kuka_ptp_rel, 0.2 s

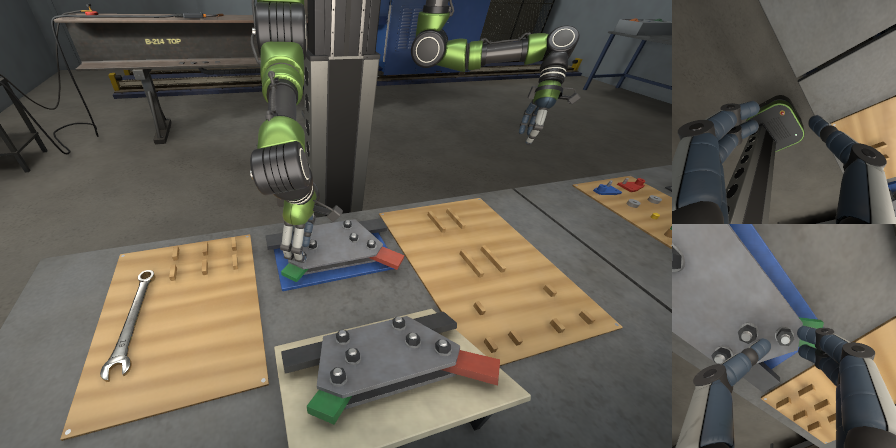R joints 11 31 43 15 -109 23, 562 -288 66, 3 -2 -100, 83 -56 3, 29, tips 0 -23 145, 12 23 146, -12 23 146. L joints 52 -6 108 40 -98 101, 349 452 165, -1 0 -100, 83 -56 0, 55, tips 0 37 146, 12 -35 146, -12 -36 146. Torso joints 843. Base. Camera 1049 -374 537, -73 24 -63, 29 96 4

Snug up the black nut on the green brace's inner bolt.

R: PTP_REL {A1 0.47, A2 -2.13, A3 4.08, A4 4.04, A5 0.22, A6 7.43}
R: GRIP(25.8)
R: SET_thumb({thumb_x 0.0, thumb_y 1.2, thumb_z -0.6})
R: SET_index({index_x 0.0, index_y -1.6, index_z -0.1})
R: SET_middle({middle_x 0.0, middle_y -1.1, middle_z 0.4})
L: GRIP(55.5)
